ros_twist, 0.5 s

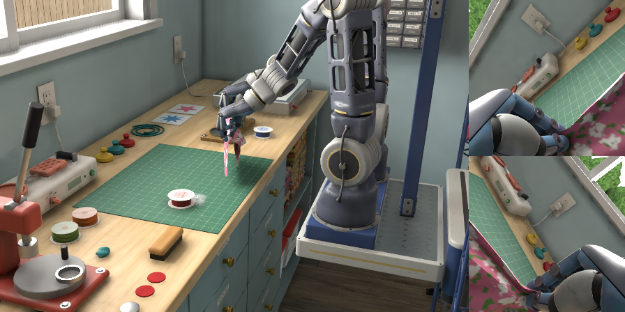R 621 -180 1025, 28 10 -96, 89 34 30, 0, tips 12 30 105, 21 38 104, 6 40 105, -8 36 47. L 554 11 1025, 17 7 -98, -92 -36 -18, 0, tips 15 -31 105, 20 -40 105, 5 -38 104, -8 -36 47. Camera 74 1347 1533, 30 -88 -37, -94 -33 1

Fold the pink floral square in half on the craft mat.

right_twist: {linear: {x: 0.045, y: 0.018, z: -0.001}, angular: {x: 0.25, y: -0.67, z: 0.00}}
right_gripper: {position: 0.000}
right_thumb: {thumb_x: 0.000, thumb_y: 0.000, thumb_z: 0.000}
right_index: {index_x: 0.000, index_y: 0.000, index_z: 0.000}
right_middle: {middle_x: 0.000, middle_y: 0.000, middle_z: 0.000}
right_ring: {ring_x: 0.000, ring_y: 0.000, ring_z: 0.000}
left_twist: {linear: {x: 0.047, y: 0.016, z: 0.001}, angular: {x: 0.13, y: -0.40, z: -0.01}}
left_gripper: {position: 0.000}
left_thumb: {thumb_x: 0.000, thumb_y: 0.000, thumb_z: 0.000}
left_index: {index_x: 0.000, index_y: 0.000, index_z: 0.000}
left_middle: {middle_x: 0.000, middle_y: 0.000, middle_z: 0.000}
left_ring: {ring_x: 0.000, ring_y: 0.000, ring_z: 0.000}
